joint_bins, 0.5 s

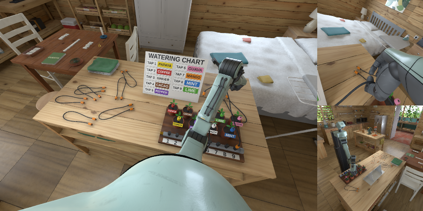R joints 17 39 103 -17 -102 34, 714 -228 1023, 20 7 -98, 55 -84 5, 0, tips 22 44 129, 25 68 131, 8 53 90, -13 48 80. Torso joints 575. Base. Camera 102 18 1548, 59 15 -79, 25 -97 0

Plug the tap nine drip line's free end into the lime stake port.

125 131 118 117 128 150 1 128 128 128 128 128 128 128 128 128 128 128 128 128 128 128 128
